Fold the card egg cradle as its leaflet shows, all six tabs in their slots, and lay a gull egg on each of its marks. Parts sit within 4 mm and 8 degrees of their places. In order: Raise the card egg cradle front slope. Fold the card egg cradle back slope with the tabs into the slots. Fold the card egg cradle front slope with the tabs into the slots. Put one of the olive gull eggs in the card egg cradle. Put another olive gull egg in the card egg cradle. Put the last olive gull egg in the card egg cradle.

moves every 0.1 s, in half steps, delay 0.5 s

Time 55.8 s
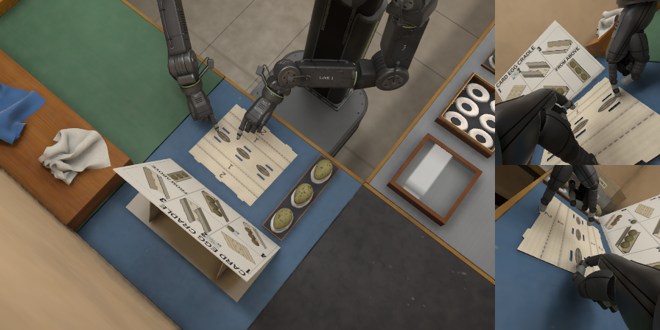C572 R471858405501600498542498409000t528566579i524592602m505534554r492532549l482531546e450777489 L504848392480595476561531573061t513510603i513411604m505464563r491466555l482467550e603818424

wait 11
Ri500491503
hold
hold
hold
hold
Ri500490504
hold
hold
Ri500491503
Ri500492502
hold
Ri500491502
Ri500492502
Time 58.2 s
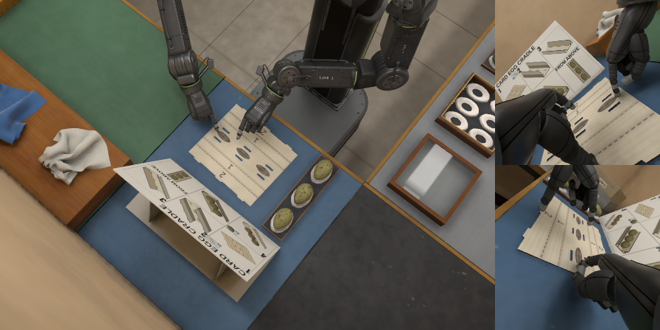C572 R471858405501600498542498409000t528566579i524592602m505534554r492532549l482531546e450777489 L504848392480595476561531573061t513510603i513411604m505464563r491466555l482467550e603818424

Ri500491502
hold
hold
Ri499490503
hold
hold
hold
hold
Ri500489504
hold
hold
Ri500490503
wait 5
Ri500491502
hold
hold
L502506502
L504514506
L508522508
L508524510
L508522506
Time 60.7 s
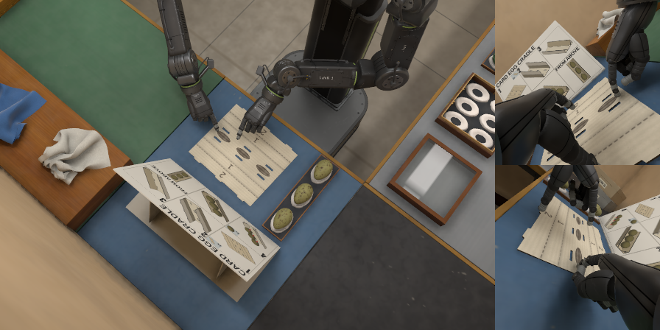C572 R471858405501600498542498409000t528566579i524592602m505534554r492532549l482531546e450777489 L504848392480595476561531573061t513510603i513411604m505464563r491466555l482467550e603818424

Ri500490503 L504518504
L502514500
L500510500
L500508498
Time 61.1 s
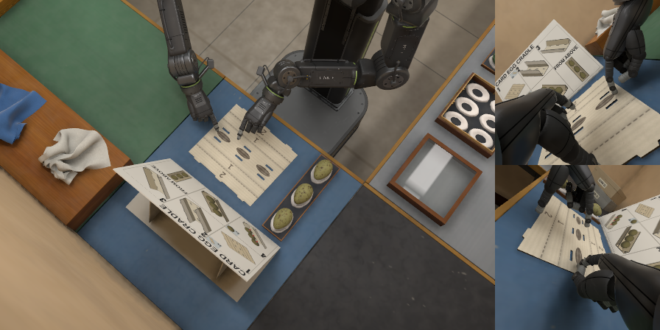C572 R471858405501600498542498409000t528566579i524592602m505534554r492532549l482531546e450777489 L504851393480595476561531573061t513510603i513411604m505464563r491466555l482467550e603818425

L498504498
Ri499490504 L498504496
L496502496
L496502496
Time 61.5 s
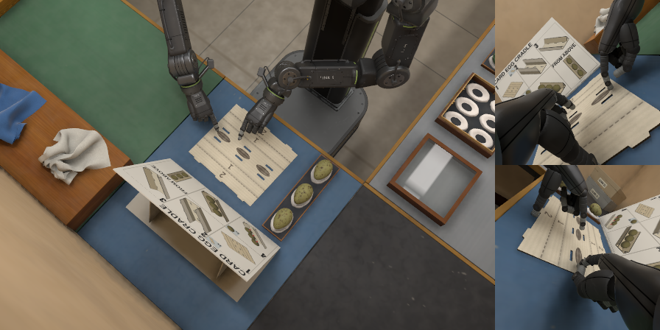C572 R471858405501600498542498409000t528566579i524592602m505534554r492532549l482531546e450777489 L505853393480595476561531573061t513510603i513411604m505464563r491466555l482467550e604818426

Ri500490503 L496502496
Ri500489503 Lt501498501
L498502496
Ri500490503 Lt502496501
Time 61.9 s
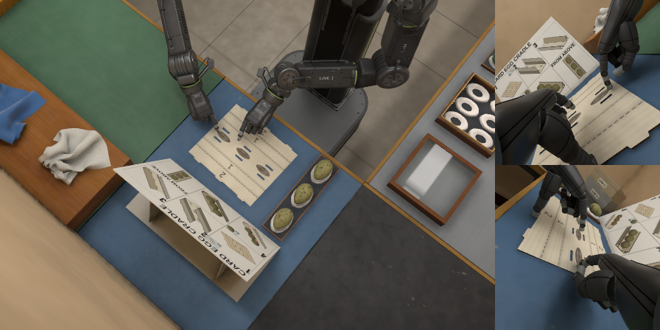C572 R471858405501600498542498409000t528566579i524592602m505534554r492532549l482531546e450777489 L504853393480595476561531573062t512511603i513411604m505464563r491466555l482467550e603818426

Ri500490502 Lt502495502
hold
Ri500492502 Lt502495502
Ri500491503 Lt502494502
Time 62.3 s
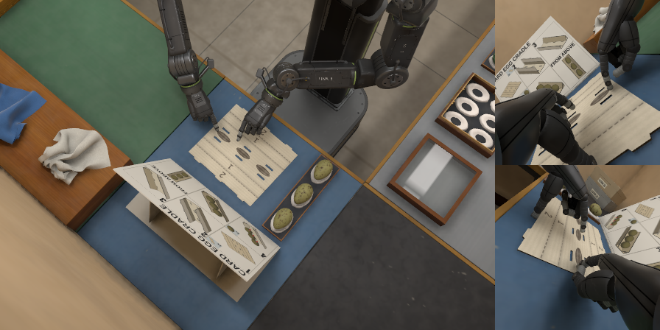C572 R471858405501600498542498410000t528566579i524592603m505534554r492532549l482531546e450777489 L504854393480595477561531573063t512513602i513411604m505464563r491466555l482467550e603818425

Lt502493502
hold
hold
Lt502492502
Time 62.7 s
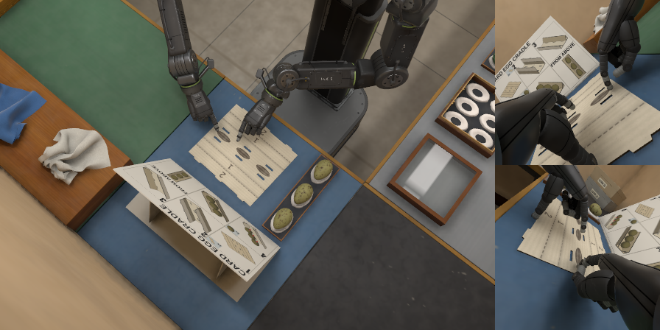C572 R472858405501600498542498409000t528566579i524592602m505534554r492532549l482531546e450777489 L504854393480595476561531573063t512513602i513411604m505464563r491466555l482467550e602818425

Lt502492503
hold
hold
Lt502492502
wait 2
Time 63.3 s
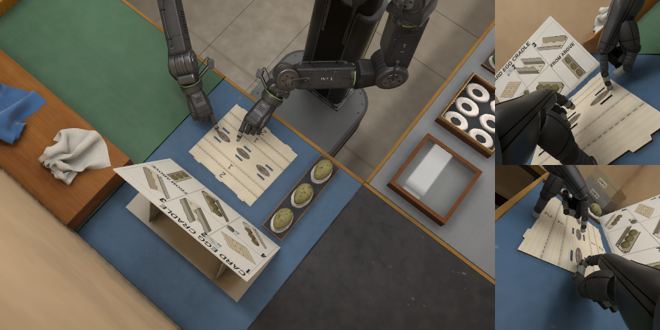C572 R471858405501600498542498409000t528566579i524592602m505534554r492532549l482531546e450777489 L504854393481595477561530573062t512512602i513411604m505464563r491466555l482467550e602818425

L500502498
Lt502491503
hold
Ri501490502
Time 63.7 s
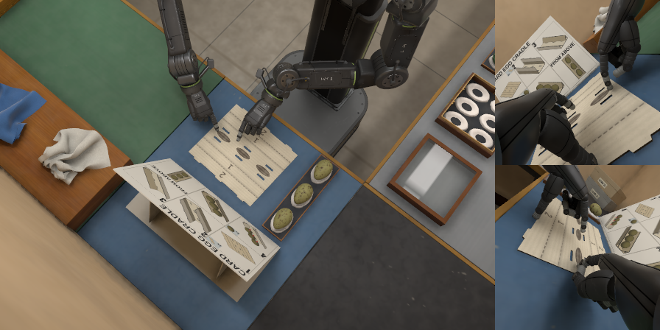C572 R471858405501600498542498409000t528566579i524592602m505534554r492532549l482531546e450777489 L504854393481595477561530573062t513512603i513411604m505464563r491466555l482467550e602818425

hold
hold
Ri500489503
Ri500490503
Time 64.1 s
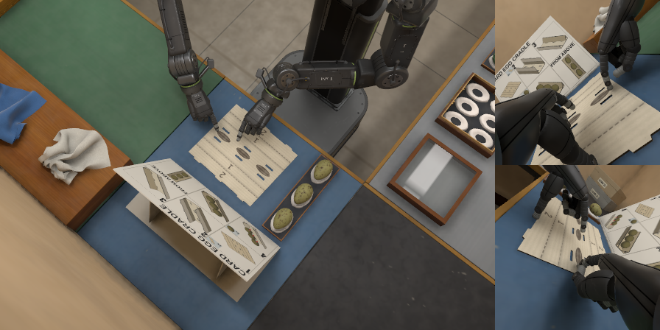C572 R471858405501600498542498409000t528566579i524592602m505534554r492532549l482531546e450777489 L504854393481595477561530573061t513511603i513411604m505464563r491466555l482467550e602818425

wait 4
Ri500490504
hold
Ri500489504
hold
Ri500490503
hold
Ri501491503
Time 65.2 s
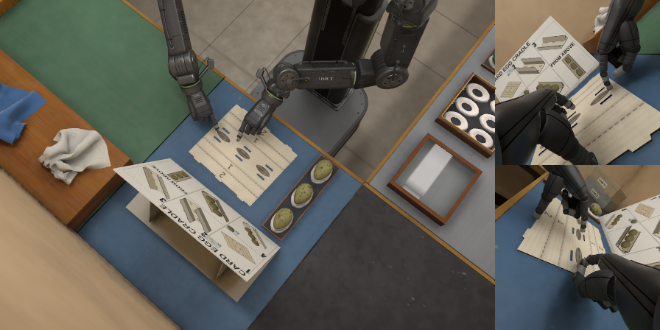C572 R471858405501600498542498409000t528566579i524592602m505534554r492532549l482531546e450777489 L504854393481595477561530573061t513511603i513411604m505464563r491466555l482467550e603818425

hold
Ri501491502
hold
hold
Ri500490503
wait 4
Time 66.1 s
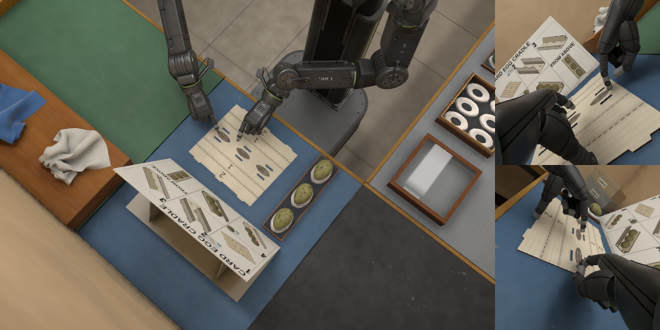C572 R471858405501600498542498409000t528566579i524592602m505534554r492532549l482531546e450777489 L504854393481595477561530573061t513511603i513411604m505464563r491466555l482467550e603818425

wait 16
Lt501492502
hold
L498500494
hold
L496498492
hold
L498496494
L500496496
L500494498
L500496498
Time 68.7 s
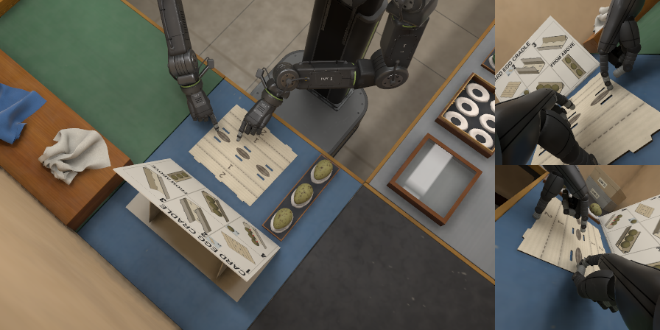C572 R471858405501600498542498409000t528566579i524592602m505534554r492532549l482531546e450777489 L504853393481595477561530573061t513511603i513411604m505464563r491466555l482467550e602818425

Lt501496501
Lt500501500
Lt499506498
Lt499506498
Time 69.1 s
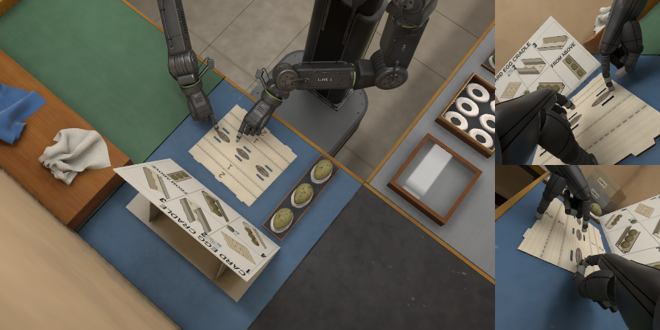C572 R471858405501600498542498409000t528566579i524592602m505534554r492532549l482531546e450777489 L503853392481595476561531573057t513507604i513411604m505464563r491466555l482467550e602818425

hold
Lt499503499
Lt500501500
Lt500501500
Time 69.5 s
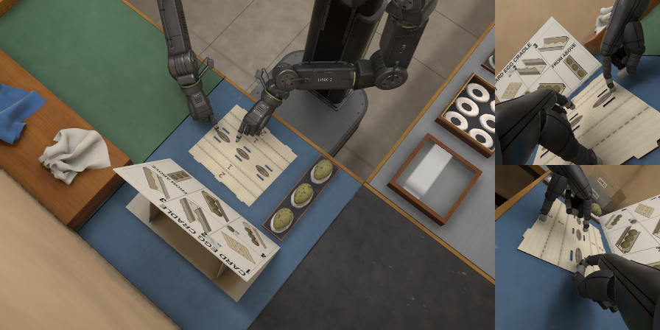C572 R471858405501600498542498409000t528566579i524592602m505534554r492532549l482531546e450777489 L503852392480595476561531573054t514504605i513411604m505464563r491466555l482467550e602818425

hold
hold
hold
hold
hold
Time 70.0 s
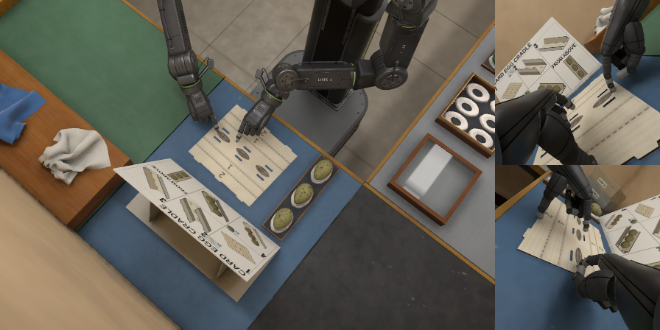C572 R471858405501600498542498409000t528566579i524592602m505534554r492532549l482531546e450777489 L503852392480595476561531573061t513511603i513411604m505464563r491466555l482467550e602818425

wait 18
L502500506t500492501i500509500
L501500514t500488497i500516492
L501500520t500485491i500517487
L501500522t500487487i500511488
L501500522t500490490i500503495e500500506
L503502522t500496495i501502499
Ri500489503 L503502524t500497498
L503502524i500502500
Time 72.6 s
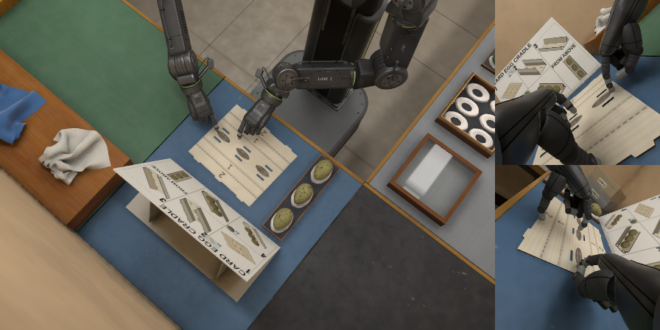C572 R471858405501600498542498409000t528566579i524592602m505534554r492532549l482531546e450777489 L503853393480595476561531573040t513498601i513428597m505464563r491466555l482467550e602818426

L501500524
L503500522
L501500522
L501500520
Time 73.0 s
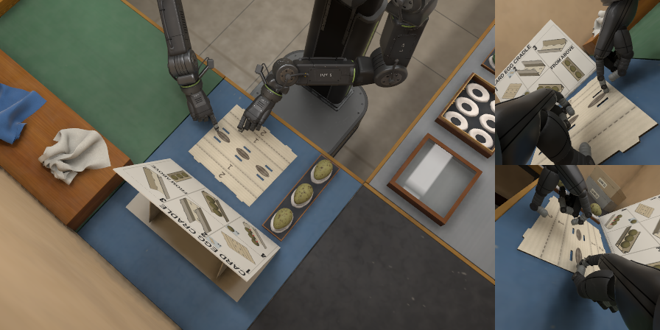C572 R471858405501600498542498409000t528566579i524592602m505534554r492532549l482531546e450777489 L503853396480595476561531573029t513489591i513433592m505464563r491466555l482467550e602818427

L501500516
hold
hold
Ri499490503
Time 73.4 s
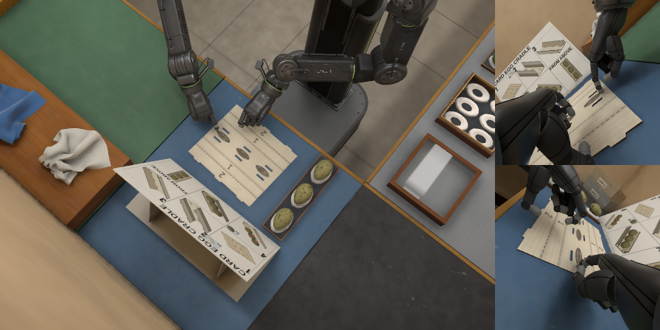C572 R471858405501600498542498409000t528566579i524592602m505534554r492532549l482531546e450777489 L503853400480595476561531573027t513488591i513434592m505464563r491466555l482467550e603819429

hold
hold
Ri500490503 L500506500
L500512500
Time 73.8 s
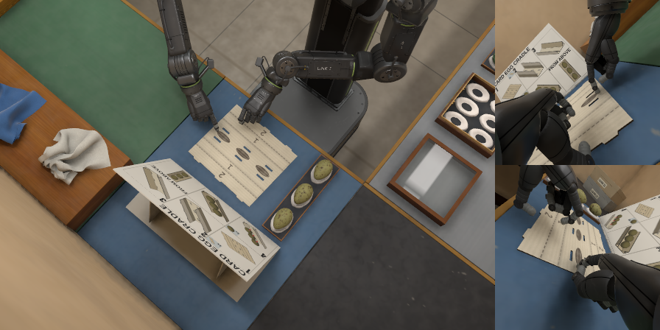C572 R471858405501600498542498409000t528566579i524592602m505534554r492532549l482531546e450777489 L503853402480595476561531573027t513488591i513434592m505464563r491466555l482467550e603819431

L500518500
L502520500
L502520498
L502518498
L500514498
L500510498
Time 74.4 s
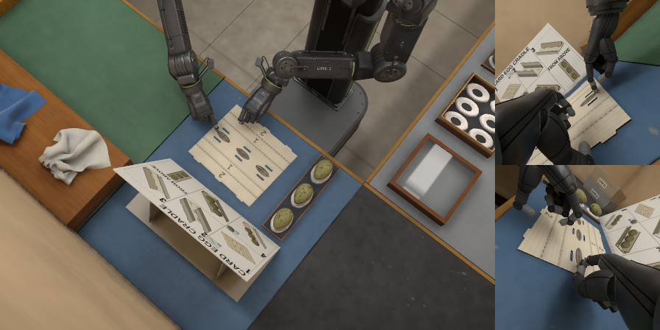C572 R471858405501600498542498409000t528566579i524592602m505534554r492532549l482531546e450777489 L503854402480595476561531573027t513488591i513434592m505464563r491466555l482467550e602819431

L498508498
hold
L498504496
hold
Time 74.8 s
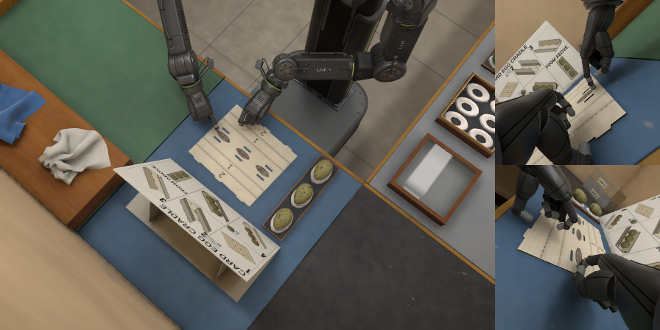C572 R471858405501600498542498409000t528566579i524592602m505534554r492532549l482531546e450777489 L503857402480595476561531573027t513488591i513434592m505464563r491466555l482467550e602819431

L496502494
L496502494
L496502494
L496502494
